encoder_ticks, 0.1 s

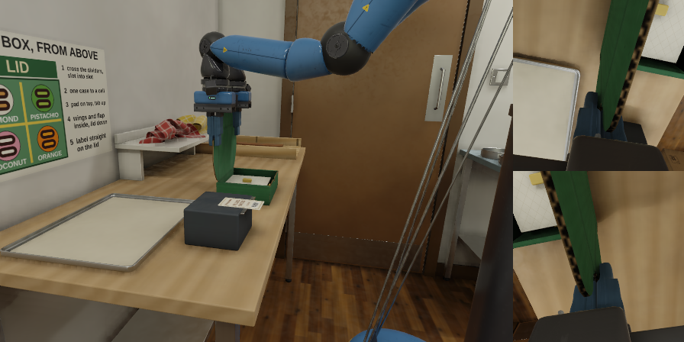R joints -13 38 55 0 -93 -87, 636 -89 969, 0 0 -100, 99 17 0, 5. L joints -12 30 69 0 -99 -67, 600 110 969, 0 0 -100, -98 -19 0, 4. Torso joints 812. Base. Camera 209 850 1100, 34 -91 -24, -93 -35 3
1903,2478,2678,2051,986,1059,5,1916,2385,2838,2045,921,1282,4,812,0,0,2048

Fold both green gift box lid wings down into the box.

1904,2475,2683,2051,984,1098,7,1915,2381,2844,2045,919,1322,7,812,0,0,2048
